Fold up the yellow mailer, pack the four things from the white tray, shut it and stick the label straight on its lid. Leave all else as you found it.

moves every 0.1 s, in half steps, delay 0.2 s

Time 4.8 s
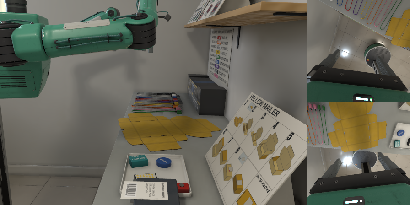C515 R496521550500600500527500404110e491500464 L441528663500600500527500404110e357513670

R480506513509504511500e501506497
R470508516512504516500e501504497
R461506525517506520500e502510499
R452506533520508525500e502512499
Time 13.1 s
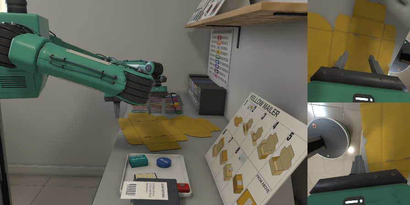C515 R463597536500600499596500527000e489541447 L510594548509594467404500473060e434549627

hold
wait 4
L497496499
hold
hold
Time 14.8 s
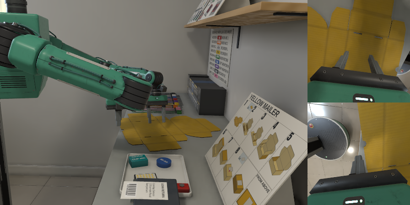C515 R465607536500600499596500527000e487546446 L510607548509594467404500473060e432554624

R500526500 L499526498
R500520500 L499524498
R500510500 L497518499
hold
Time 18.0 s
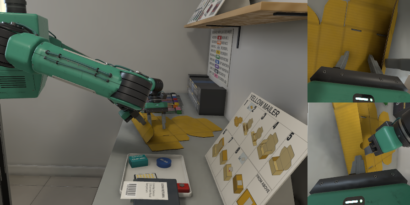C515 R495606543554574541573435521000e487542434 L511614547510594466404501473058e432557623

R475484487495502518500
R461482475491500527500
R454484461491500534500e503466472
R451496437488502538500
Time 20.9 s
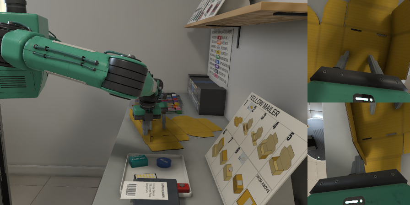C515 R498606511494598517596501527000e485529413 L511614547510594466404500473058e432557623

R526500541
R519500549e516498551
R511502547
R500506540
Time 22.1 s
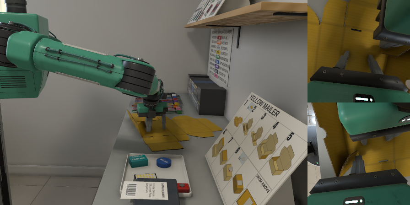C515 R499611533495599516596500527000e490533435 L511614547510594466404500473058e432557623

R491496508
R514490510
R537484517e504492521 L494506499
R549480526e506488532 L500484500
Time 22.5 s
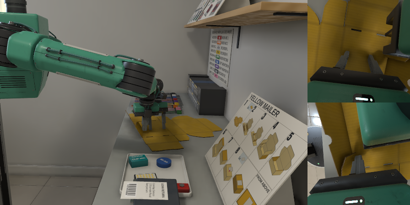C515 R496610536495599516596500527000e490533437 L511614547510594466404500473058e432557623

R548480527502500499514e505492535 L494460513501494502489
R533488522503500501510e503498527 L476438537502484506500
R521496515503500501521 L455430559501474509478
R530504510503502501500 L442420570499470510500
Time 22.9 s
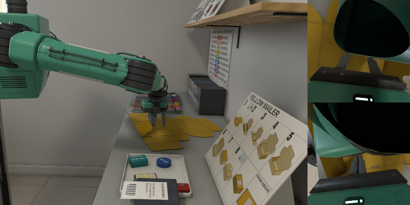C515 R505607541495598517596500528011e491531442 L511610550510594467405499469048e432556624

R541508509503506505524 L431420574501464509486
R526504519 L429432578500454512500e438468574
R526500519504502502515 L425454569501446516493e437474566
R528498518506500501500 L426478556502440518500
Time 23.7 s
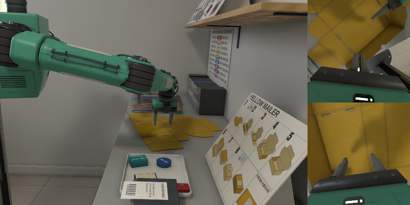C515 R518608549493597523596501527068e490534451 L482590577508597476453483413006e408546651

R511530507 L430512516502438518500
R504530502 L433520502502436515500
R499528498 L442530494501440513500
R498522497 L451544490501448513500
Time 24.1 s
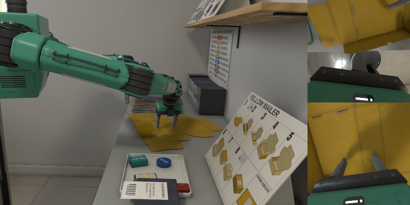C515 R521613552492597525596501527074e490537454 L469592581506598481493481402000e400546655

R498520497 L465556494501464509500e483518499
L483558496500484504500
L497544499
hold
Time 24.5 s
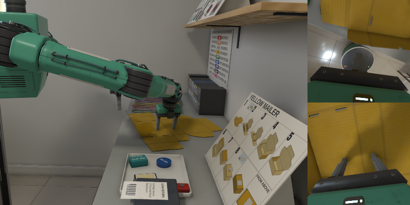C515 R521614552493597525596500527073e489539455 L460602580505598484526483405000e394550656

hold
L501498497
hold
hold
hold
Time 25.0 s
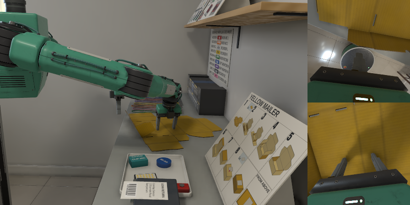C515 R521614552493597525596500527073e489539455 L460606580505598483527483405000e393552656

L502500499
L503500498
hold
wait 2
L532500520
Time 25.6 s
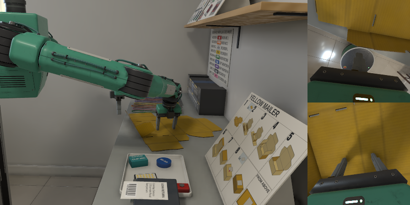C515 R521614552493597525596500527073e489539455 L460606580505598483527483405000e393552655

L562500539
L573502537
L564504523
L557504511
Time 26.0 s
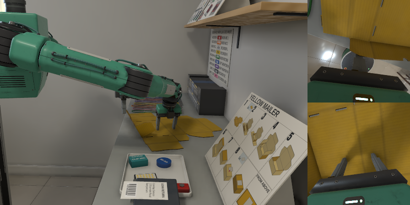C515 R521614552493597525596500527073e489539455 L468606585505598483527482405000e395551655

L553500505
L550498492
L548496482
L542496473
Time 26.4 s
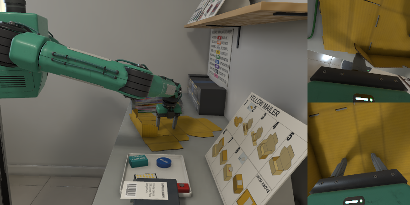C515 R521614552493597525596500527073e489539455 L480607587504598483527483405000e402552652

L535496466
L523502462
L513508461e528506477
L506512461e522506482
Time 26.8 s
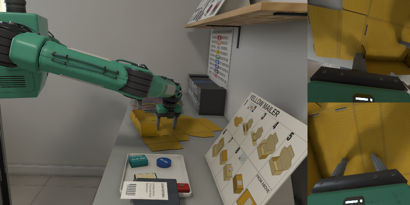C515 R521614552493597525596500527073e489539455 L488606582504598483527483405000e410553646

L502512458
L499512461
L493510462
L486506466
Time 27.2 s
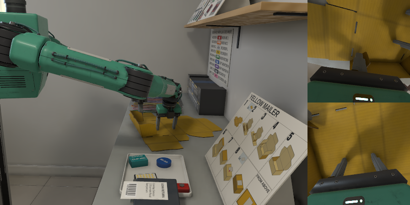C515 R521614552493597525596500527073e489539455 L489609572505599483527483405000e415556641

L482502471
L482500476
L488498481
L508486495
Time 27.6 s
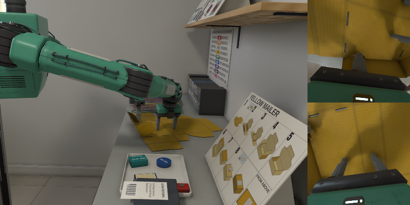C515 R521614552493597525596500527073e489539455 L486610567505599484527483405000e416557639

L524472504
L519458504503500501500
L506448501
L509436511506500501500
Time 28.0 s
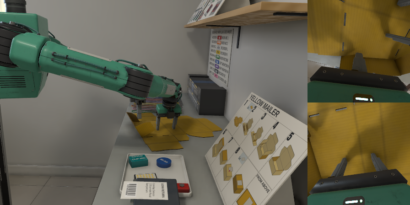C515 R521614552493597525596500527073e489539455 L489605566505599484527483405000e419555638

L520434528508500502500
L536456553509500504500
L549488578509500504500e510468508
L561512596508500502500
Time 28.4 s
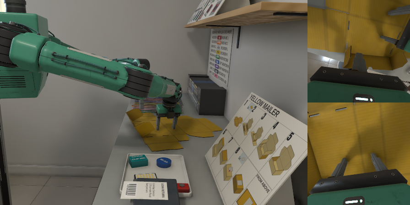C515 R521614552493597525596500527073e489539455 L492593570504599488527488404000e421550639

L569524606507500500500
L573530608506500501500
L569534603506500501500
L554542586507500500500
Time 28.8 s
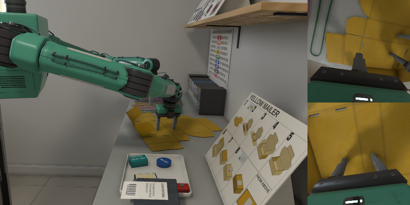C515 R521614552493597525596500527073e489539455 L505596591502600493527493404000e422545640

L537552566507500500500
L518552540507500500500
L506548520507500500500
L499530506
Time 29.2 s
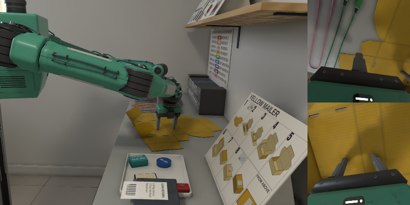C515 R521614552493597525596500527073e489539455 L515606608500600497527497404000e426546637

hold
hold
hold
L502516496
L505530492e510506486
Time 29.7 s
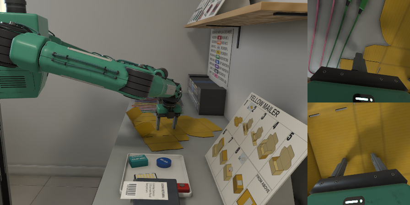C515 R521614552493597525596500527073e489539455 L515611609500600500527500404000e426548636

L504528488
L503512486
L503502482
L505498478
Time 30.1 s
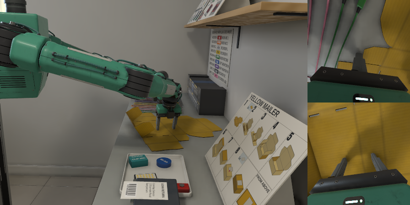C515 R521614552493597525596500527073e489539455 L516615608500600500527500404000e427549635

R496520498 L507488477
L507478477
L506468475492502498500
L505464471485502495500
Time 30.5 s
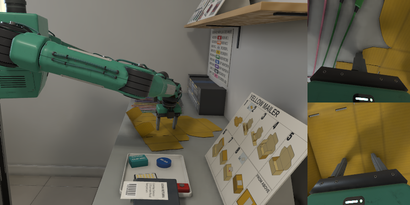C515 R521614551493597524596500527073e489539455 L516614607500600501528501404000e428548634

L506462468480502494500
L505464464475502494500
L507474455471502492500
L509486450470500493500
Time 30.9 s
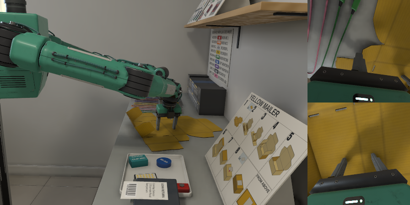C515 R521615551493597524596500527074e489539455 L517607605502600494527494404000e427547635

L511498443470500493500
L513508438472502494500
L513518435481502496500
L513532435e521516470
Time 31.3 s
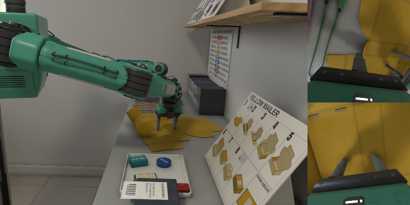C515 R521614551493597524596500527074e489539455 L519600596509596473526472408000e425550636

L515534441498500501500
L513524454503500501500
L509530466514500503500
L506530475525500506500
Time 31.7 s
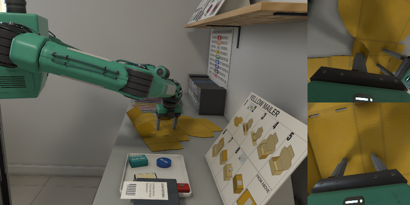C515 R521614551493597525596500527074e489539455 L522606583509594468525466409000e429553629

L505528482534500509500
R496516500 L504522491535500511500
R496504500 L501496502519500504500
R496486500501502502491e503490501 L497468514500500500500
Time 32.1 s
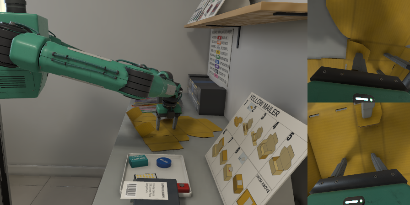C515 R521614551493597525596500527074e489539455 L524611579505598483526482405000e435552623

R503472489498514504500 L490440530
R515462474496530505477 L484426534499504498514
R524468456494544509500 L481432519498518497508
R532476446493552511485 L483448496493536493514
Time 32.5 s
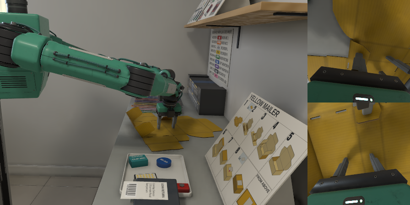C515 R522612551493597524597501523065e490537454 L524606582503599489527489404000e436548624

R534480441493554511500 L484468482494552490500e493488516
R532482442492556510491e502482473 L486482478494562487524e494490513
R530484446491556508500e502482477 L488500474496568486500
R527490452491556508493e503488489 L490514473498570485527
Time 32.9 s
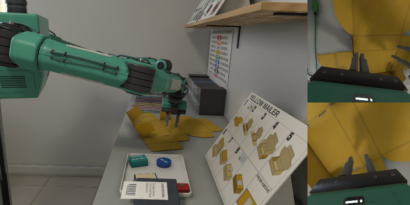C515 R528607540494597522599509487034e491534447 L520595583505599485503485401006e433544630

R524498456490558506500e500492488 L491522470499570484500
R523500457489558505493 L492522469498572482513
R519502455489556505500 L492522469499572484500
R519500455489556505496 L494522471499570484512
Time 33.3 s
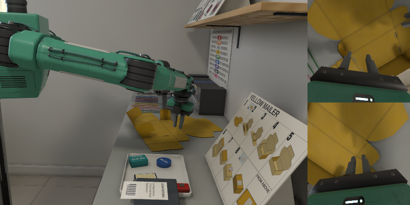C515 R535605530497598517584512447018e491530442 L518597577507598480453486413043e432545631

R519502455489556505500 L494526468499568484500
R518502458488554503495 L493536467499564484506
R515506460489548502500e501494502 L495550465501550487500
R511510465489540502500 L498560471502534492500
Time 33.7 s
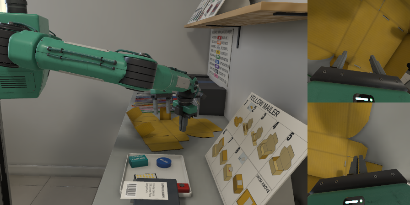C515 R539605521499600510555509417005e491529439 L517602571507597476415493448068e432548630

R507522474491526501500 L500554481501518494500
R501532487493512500500 L498542494
R500522496494504499500 L499522503
hold
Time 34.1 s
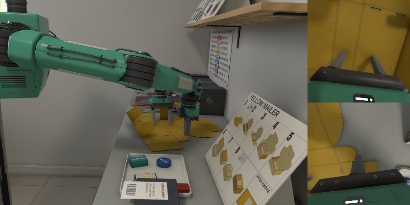C515 R542608514499600502528503404000e491528438 L517614565507597475404500473074e433553625

hold
hold
hold
hold
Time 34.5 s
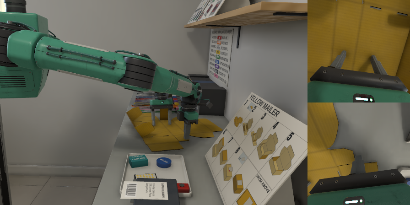C515 R542611513500600500526500404000e491530440 L517614565507596474403500474074e433553625

hold
R499500503
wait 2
R500498500
hold
R500506500
R501522497
R500528500
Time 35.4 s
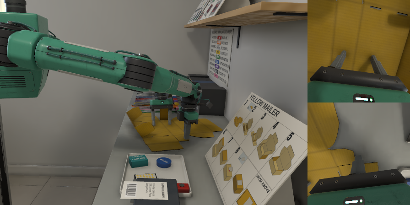C515 R542611513500600500527500404000e491530440 L517614565507596474403500474074e433553625

R498520504500502500500
R496506512
R495500518
R495492518
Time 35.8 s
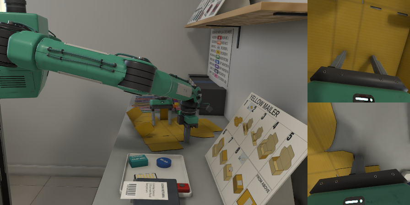C515 R542616513500600500526500404000e490533441 L517614565507596474403500474074e433553625

R495482515 L497518502
R493472516506498501500
R495466518511498503500
R492464521517500504500e503490489
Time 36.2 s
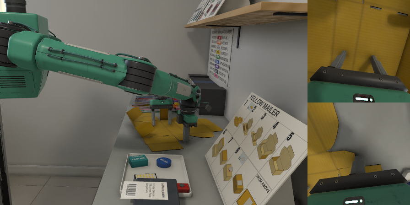C515 R542614515500600499525499403000e491532443 L517614565507596475404500474074e433553625

R491464527522500505500e501490483
R488470534526500507500e498502485 Le502502496
R486478542529500508500
R484488550529498508500
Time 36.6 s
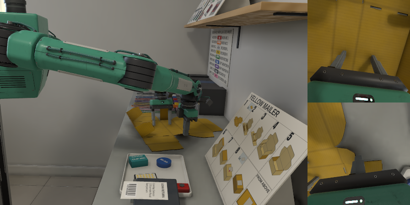C515 R541607518498600509526509404000e491529439 L517614565507597475404500474074e433553625

R485500555529498508500
R487502555523500507500
R485502555
R485508555
